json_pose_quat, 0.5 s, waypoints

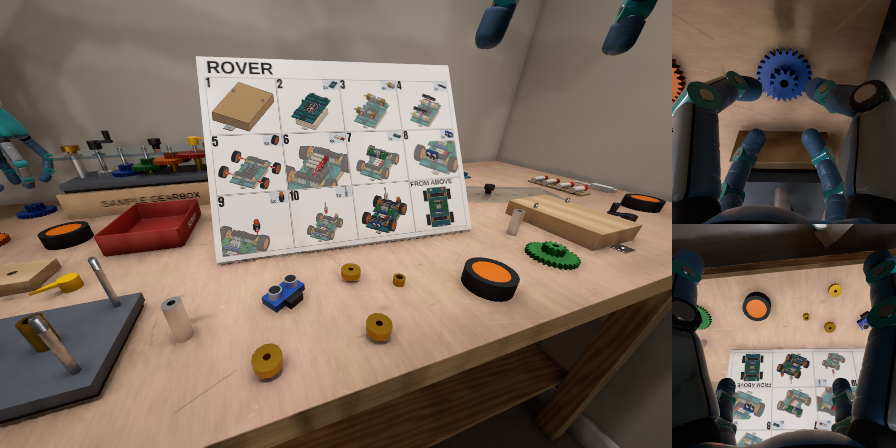R 354 -8 246, 0 0 -100, 0 100 0, 126, tips 0 -73 123, 72 0 123, 0 72 123, -72 0 123. L 215 808 71, 0 0 -100, -12 99 0, 46, tips 0 30 123, 30 0 123, 0 -30 123, -30 0 123. Base. Head 32 27. Camera 155 49 207, 76 47 -45, 53 -85 0
{"right": {"position": [0.354, -0.008, 0.246], "rotation": [0.000, 0.000, 1.000, 0.000], "gripper": 0.126, "thumb": [0.000, -0.073, 0.123], "index": [0.072, 0.000, 0.123], "middle": [0.000, 0.072, 0.123], "ring": [-0.072, 0.000, 0.123]}, "left": {"position": [0.215, 0.808, 0.071], "rotation": [0.000, 0.060, -0.998, 0.002], "gripper": 0.046, "thumb": [0.000, 0.030, 0.123], "index": [0.030, 0.000, 0.123], "middle": [0.000, -0.030, 0.123], "ring": [-0.030, 0.000, 0.123]}, "base": [0.000, 0.000, 0.000], "head": [0.559, 0.470]}

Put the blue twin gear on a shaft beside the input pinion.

{"left": {"position": [0.212, 0.812, 0.020], "rotation": [-0.001, 0.147, -0.989, 0.001], "middle": [0.000, -0.029, 0.123]}}
